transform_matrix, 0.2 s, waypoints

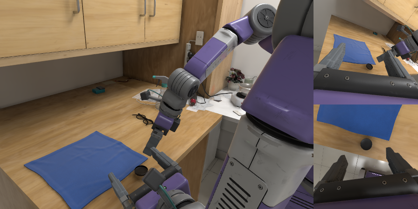R 466 217 901, 34 15 -93, 40 -91 0, 94. L 365 412 980, 93 -36 -7, -33 -91 26, 94. Camera 134 676 1279, 53 -75 -40, -81 -59 4
right matrix: 0.850 0.405 0.337 0.466 0.376 -0.914 0.150 0.217 0.368 0.000 -0.930 0.901; gripper: 0.094
left matrix: 0.156 -0.330 0.931 0.365 0.217 -0.908 -0.358 0.412 0.964 0.258 -0.070 0.980; gripper: 0.094

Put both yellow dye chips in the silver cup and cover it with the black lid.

done
